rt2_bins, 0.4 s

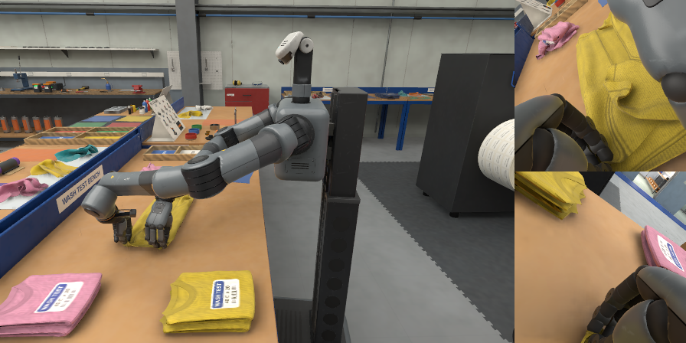R 483 255 17, 1 0 -100, 13 99 0, 0, tips 17 43 120, 24 57 124, 6 58 123, -13 56 121. L 617 261 18, 0 0 -100, -22 98 -1, 0, tips 17 -43 121, 25 -58 124, 6 -58 123, -13 -56 121. Base. Camera 79 1122 606, 10 -93 -35, -99 -11 1

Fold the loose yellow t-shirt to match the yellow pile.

0 128 127 128 128 128 128 255 130 137 123 128 121 125 128 125 127 128 127 128 128 127 128 128 128 128 255 130 118 123 128 134 125 128 131 127 128 129 128 128 128 128
